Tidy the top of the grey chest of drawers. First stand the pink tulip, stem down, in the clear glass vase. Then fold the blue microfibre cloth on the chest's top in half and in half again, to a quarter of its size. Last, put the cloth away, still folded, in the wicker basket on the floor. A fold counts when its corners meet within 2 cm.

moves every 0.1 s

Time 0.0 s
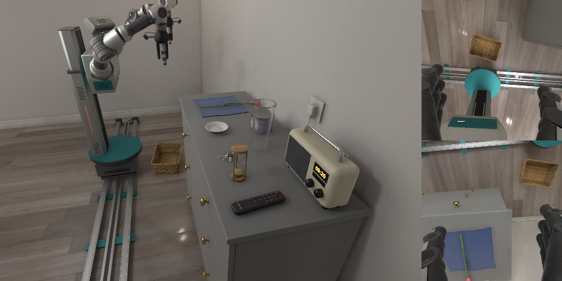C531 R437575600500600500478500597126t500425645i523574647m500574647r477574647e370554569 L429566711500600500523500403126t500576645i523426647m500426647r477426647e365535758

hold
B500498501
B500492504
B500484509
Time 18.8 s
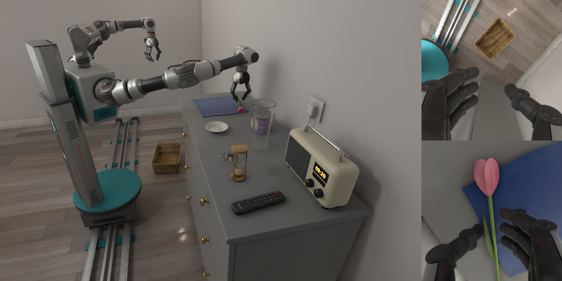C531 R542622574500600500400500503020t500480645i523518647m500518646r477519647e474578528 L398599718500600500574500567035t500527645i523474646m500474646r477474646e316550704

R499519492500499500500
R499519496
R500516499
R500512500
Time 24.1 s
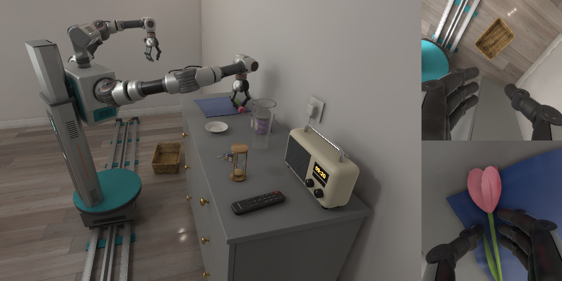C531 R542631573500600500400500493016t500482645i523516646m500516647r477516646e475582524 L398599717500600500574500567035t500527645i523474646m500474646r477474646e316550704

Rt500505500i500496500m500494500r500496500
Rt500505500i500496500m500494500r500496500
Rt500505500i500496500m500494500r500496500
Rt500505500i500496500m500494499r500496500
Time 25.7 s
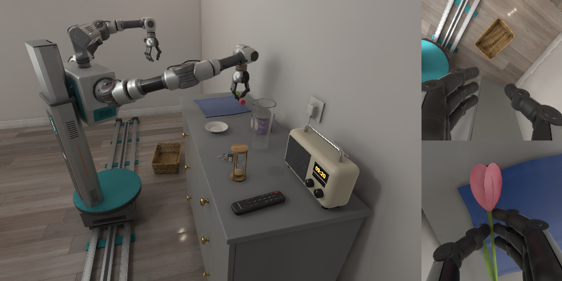C531 R542617573502600499401502489001t500490645i523509646m500509647r477509646e474576527 L398599717500600500574500567035t500527645i523474646m500474646r477474646e316550704

R499448503493490490500e490469508
R498449505491487487500e488467504
R498450504491487486500
R499451504491487485500
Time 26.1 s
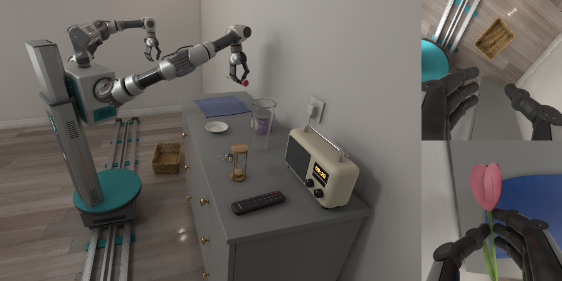C531 R541594575520597490406517471001t500490645i523509646m500509646r477509646e469562529 L398599718500600500574500567035t500527645i523474646m500474646r477474646e316550704

R499451504491486485500
R498451504491486485500
R499451504491486485500
R499452504491486485500
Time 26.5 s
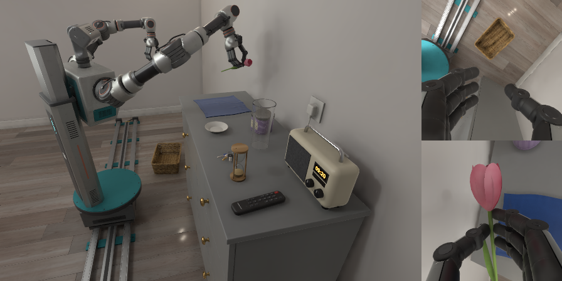C531 R542572576545588485420532449001t500490645i523509646m500509646r477509646e463552528 L398599717500600500574500567035t500527645i523474646m500474646r477474646e316550704

R499453504491486486500
R499455504491487485500
R499457504491486485500
R499458504491486485500
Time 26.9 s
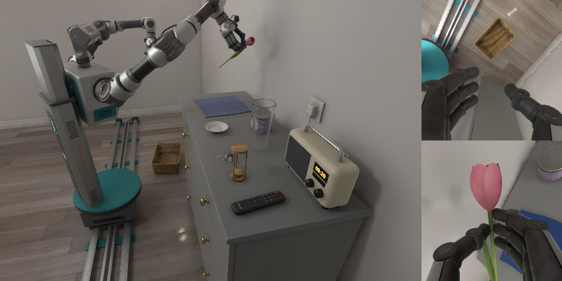C531 R542552578566574486441539429001t500490645i523509646m500509646r477509646e458545526 L398599718500600500574500567035t500527645i523474646m500474646r477474646e316550704

R499460504491486485500e487487490
R499463504492486485500e489489488
R500466504492486485500e493495486
R500469504491486485500e498501485
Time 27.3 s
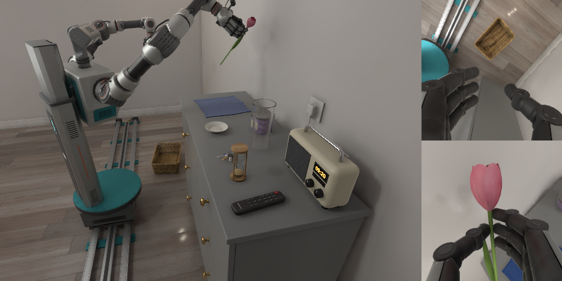C531 R542535580583556494467539414001t500490645i523509646m500509646r477509646e453540521 L397599718500600500574500567035t500527645i523474646m500474646r477474646e316550704

R500472504491486485500e500503484
R501474505492486485500
R501478505492486485500
R501482505492486485500
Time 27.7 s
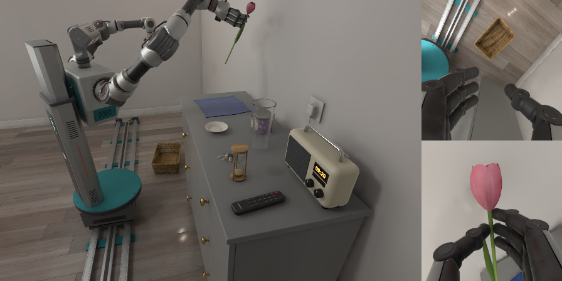C531 R542523582593536506494532405001t500490645i523509646m500509646r477509646e453542514 L398599718500600500574500567035t500527645i523474646m500474646r477474646e316550704

R501486506491486485500
R501490507491486485500
R501492507492486485500e508518481
R502492506492486486500e509521483
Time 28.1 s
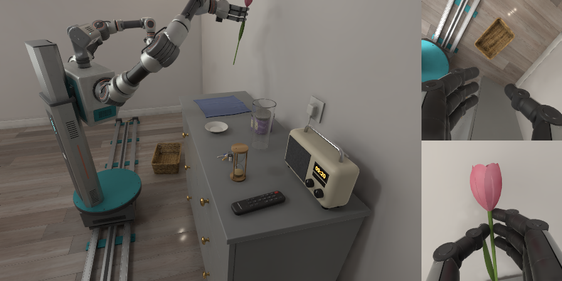C531 R542517586596516523520517404001t500490645i523509646m500508646r477509646e455547506 L398599718500600500574500567035t500527645i523474646m500474646r477474646e316550704

R502492505492487487500
R502493504493489488500
R501494503495491490500
R500497503497494494500
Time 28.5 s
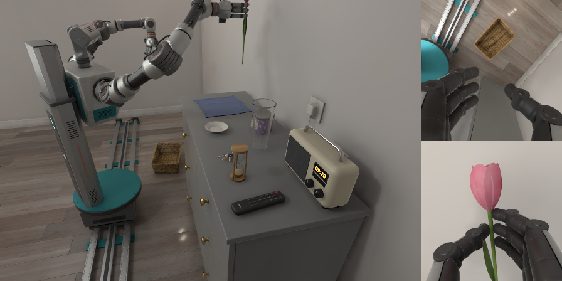C531 R543514588593502538538502407001t500490645i523509646m500508646r477509646e457554501 L398599717500600500574500567035t500527645i523474646m500474646r477474646e316550704

R500499501499497497500
hold
hold
B499500499
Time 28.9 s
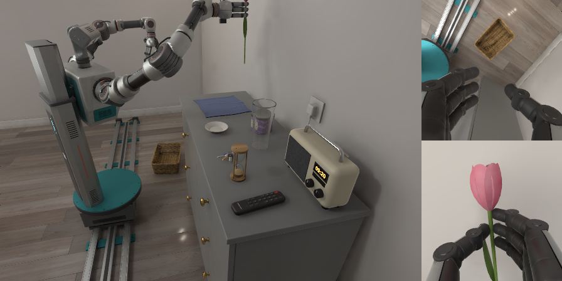C531 R543514588592500540540500408001t500490645i523509646m500508646r477509646e457555500 L398599717500600500574500567035t500527645i523474646m500474646r477474646e316550704

B498497492
R500499500 B495490478
Rt500508497m500492497 B490484463
B487477450
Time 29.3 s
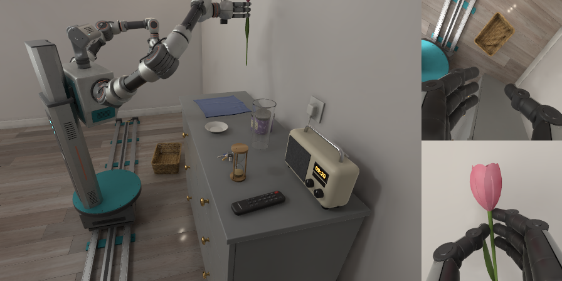C531 R545514572594500534534500406001t500489645i523509646m500508646r477509646e454554488 L407600709500600499578500563035t500527645i523474646m500474646r477474646e325550700

B487472439
B486469433
B486467430
B489467431
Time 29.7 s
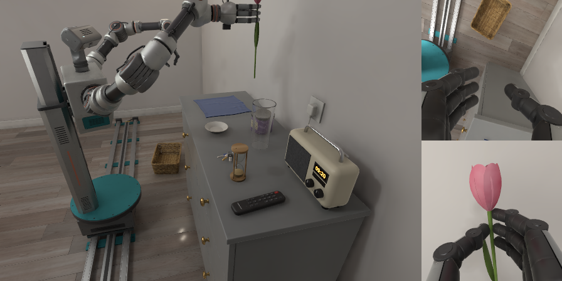C531 R545514514599500515515500401001t500489645i523508646m500508646r477509646e439555450 L438599676500600500589500546035t500527645i523474646m500474646r477474646e355550683

B492469436
B494473445
B496479457
B498486470
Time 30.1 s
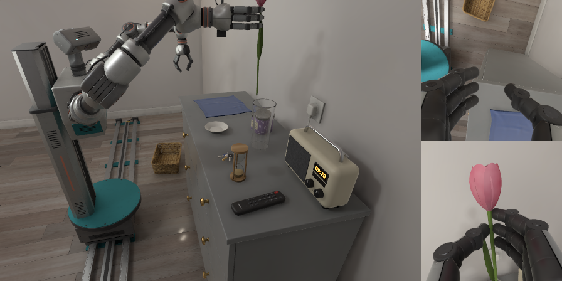C531 R538514465600500499499501400001t500489645i523508646m500508646r477509646e423555421 L460599643500600500595500530035t500527645i523474646m500474646r477474646e380550665

B500493485
hold
hold
hold
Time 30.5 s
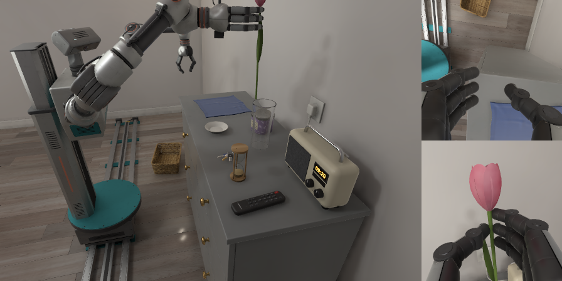C531 R537514459600500496496500400001t500489645i523508646m500508646r477509646e421555417 L463599639500600500596500528035t500527645i523474646m500474646r477474646e384550662

hold
hold
hold
hold
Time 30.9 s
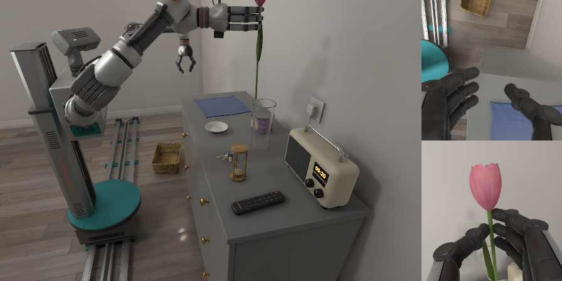C531 R537514459600500496496500400001t500489645i523508646m500508646r477509646e421554417 L463599639500600500596500528035t500527645i523474646m500474646r477474646e384550662

hold
hold
R507501506
R514502513
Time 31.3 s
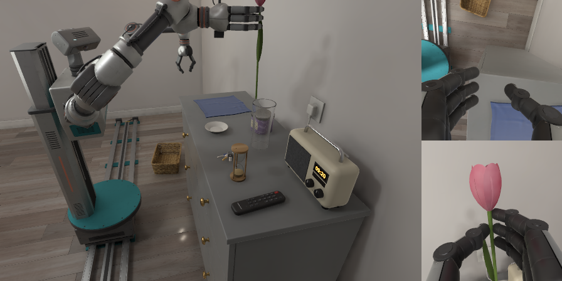C531 R538514459600500496496500400001t500489645i523508646m500508646r477509646e422554418 L463599638500600500596500528035t500527645i523474646m500474646r477474646e384550662

R521506520
R524512522500499499500
R518525515
R510537506500500501500
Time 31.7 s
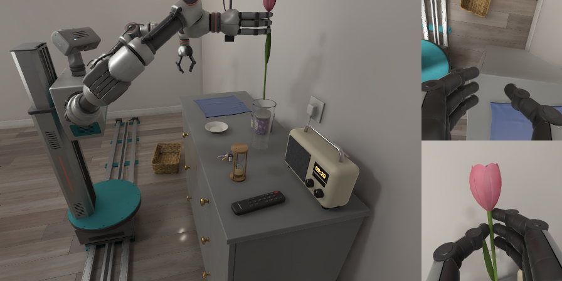C531 R546520468600500497497500400001t500489645i523508646m500508646r477509646e427553424 L463599639500600500596500528035t500527645i523474646m500474646r477474646e384550662

R507542500500500503500e502511493
R509542500500500505500e502510495
R512541500500500507500e506509499
R515540500500500508500e507508501
